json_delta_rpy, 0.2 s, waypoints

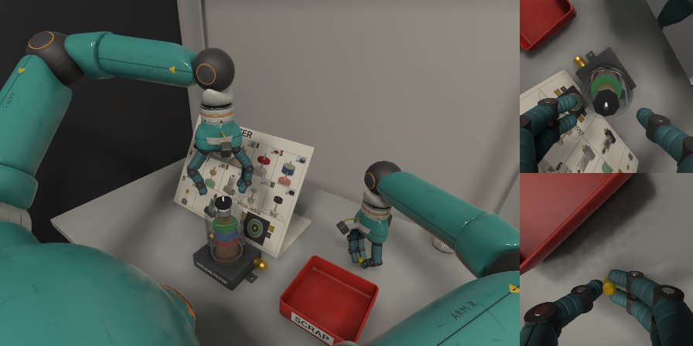R 563 -232 31, 1 1 -100, 71 71 1, 4, tips 0 -11 145, 12 10 146, -12 10 147. L 409 60 238, 0 0 -100, -69 72 0, 64, tips 0 41 145, 12 -39 147, -12 -40 147. Base. Camera 0 -261 563, 76 43 -50, 49 -87 0

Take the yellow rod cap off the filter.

{"right": {"position": {"x": 0.0, "y": 0.0, "z": -15.0}, "rotation": {"roll": -0.1, "pitch": -0.2, "yaw": -0.1}, "grip": 0.00, "thumb": {"thumb_x": 0.0, "thumb_y": 5.2, "thumb_z": -2.2}, "index": {"index_x": 0.0, "index_y": -3.3, "index_z": -1.1}, "middle": {"middle_x": 0.0, "middle_y": -4.4, "middle_z": -1.0}}, "left": {"position": {"x": 0.1, "y": 0.4, "z": -0.5}, "rotation": {"roll": 0.0, "pitch": 0.1, "yaw": 0.0}, "thumb": {"thumb_x": 0.0, "thumb_y": 0.3, "thumb_z": 0.0}, "index": {"index_x": 0.0, "index_y": -0.4, "index_z": 0.0}, "middle": {"middle_x": 0.0, "middle_y": -0.3, "middle_z": 0.0}}, "base": {"forward": 0.0, "left": -0.1, "turn_left": 0.0}}
